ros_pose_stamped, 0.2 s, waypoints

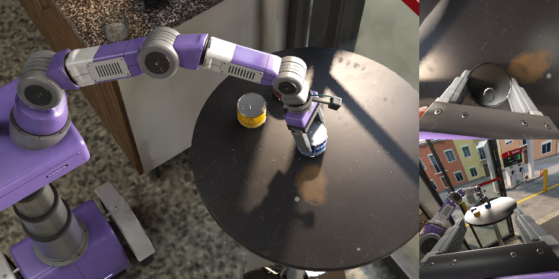R 324 -86 325, 32 95 -7, 94 -32 -10, 94. L 485 666 53, 29 15 -94, 47 -88 0, 73. Camera 1116 30 1585, -44 24 -87, 55 83 -5
right_pose: {position: {x: 0.3236, y: -0.0856, z: 0.3249}, orientation: {x: -0.615, y: -0.396, z: -0.533, w: 0.426}}
right_gripper: {position: 0.0940}
left_pose: {position: {x: 0.4848, y: 0.6664, z: 0.0534}, orientation: {x: -0.956, y: -0.241, z: -0.162, w: 0.038}}
left_gripper: {position: 0.0727}

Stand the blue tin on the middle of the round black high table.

right_pose: {position: {x: 0.3232, y: -0.0859, z: 0.3250}, orientation: {x: -0.615, y: -0.396, z: -0.533, w: 0.426}}
left_pose: {position: {x: 0.4848, y: 0.6664, z: 0.0494}, orientation: {x: -0.957, y: -0.238, z: -0.162, w: 0.039}}
left_gripper: {position: 0.0628}
